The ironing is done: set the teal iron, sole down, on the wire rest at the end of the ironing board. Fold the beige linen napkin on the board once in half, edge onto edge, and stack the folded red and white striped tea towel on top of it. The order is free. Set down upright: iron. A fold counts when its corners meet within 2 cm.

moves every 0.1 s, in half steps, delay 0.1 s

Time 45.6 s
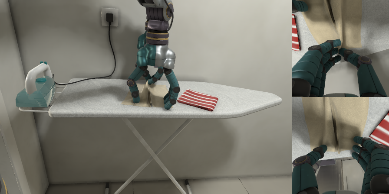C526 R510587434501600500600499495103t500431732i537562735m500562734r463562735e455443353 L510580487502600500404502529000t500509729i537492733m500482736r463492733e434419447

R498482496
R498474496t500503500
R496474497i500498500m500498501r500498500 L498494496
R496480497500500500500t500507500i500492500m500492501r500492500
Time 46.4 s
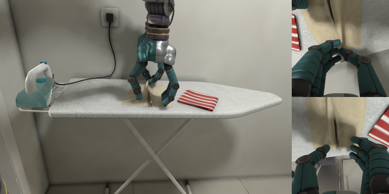C526 R510583434500600500600500494077t500445732i537550735m500550735r463550735e455440352 L510580487502600500404502529000t500509729i537492733m500482736r463492733e435419447

R495494498500500504500t500513500i500488500m500488500r500488500
R495494496t500513500i500488500m500489500r500488500
R495496496502500504500t500506500i500495500m500494500r500494500
R495496498502502504500t500506500i500496500m500496500r500495500
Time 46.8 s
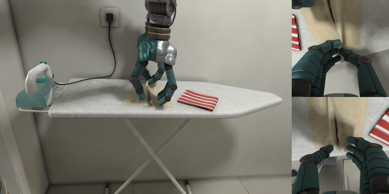C526 R510582434498600499600502494049t500459732i537536735m500536735r463536735e456441352 L510580487502600500404502529000t500509729i537492733m500482736r463492733e435418447

R496496497500502504500t500503499r500498499
R496494497t500508498i500495499m500496499r500496499
R495496496500500504500t500502500i500499500m500499500r500499500
R495494498t500506499i500497499m500497499r500497500
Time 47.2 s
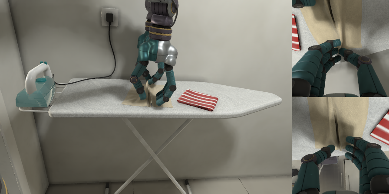C526 R509582434494600500600505493039t500465731i537532734m500532734r463532734e458442351 L510580487502600500404502529000t500509729i537492733m500482736r463492733e435419447

R496496497502502504500t500499500i500501500m500501500r500501500
R495496498502502504500t500499500r500501500
Rt500498501
R498504496499500503500
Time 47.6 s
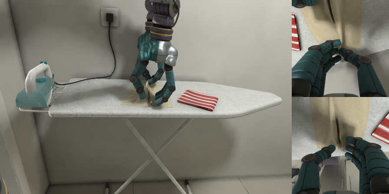C526 R508582434492600500599508493039t500465731i537532734m500532734r463532734e459442351 L510580487502600500404502529000t500509729i537492733m500482736r463492733e435419447

R498512496
R497520495
R498518496
R505508497502500499500
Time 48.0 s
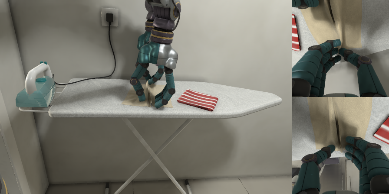C526 R508586434491600500599509492040t500464732i537532734m500532734r463532734e460446351 L510580487502600500404502529000t500509729i537492733m500482736r463492733e435419447

R515500499
R521500498
R525498496m500501501
R525498496i500502501
